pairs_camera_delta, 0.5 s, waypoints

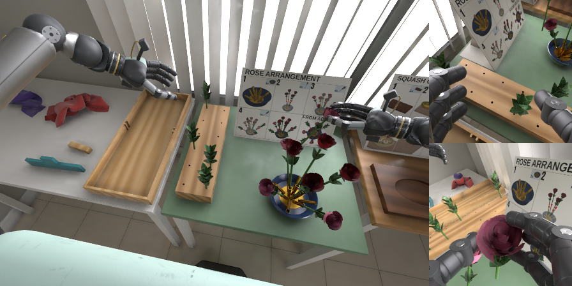R 376 -88 639, -79 -28 54, 60 -48 64, 43, tips 0 -29 145, 23 15 146, 0 31 146, -23 15 147. L -139 -178 639, 79 22 58, 22 78 -59, 74, tips 0 47 145, 23 -45 147, 0 -45 147, -23 -45 146. Base. Camera 739, 0 -60 -80

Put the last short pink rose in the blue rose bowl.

R: position x=+52 y=+95 z=-30 rotation rx=-6.7 ry=+2.5 rz=+13.0 grip=-15 thumb thumb_x=+0 thumb_y=+9 thumb_z=-2 index index_x=+0 index_y=-4 index_z=-1 middle middle_x=+0 middle_y=-5 middle_z=-1 ring ring_x=+0 ring_y=-5 ring_z=-2 | L: position x=+0 y=+0 z=-1 grip=-1 thumb thumb_x=+0 thumb_y=+0 thumb_z=+0 index index_x=+0 index_y=+0 index_z=+0 middle middle_x=+0 middle_y=+0 middle_z=+0 ring ring_x=+0 ring_y=-1 ring_z=+0 | base forward=+0 left=+0 turn_left=+0.0
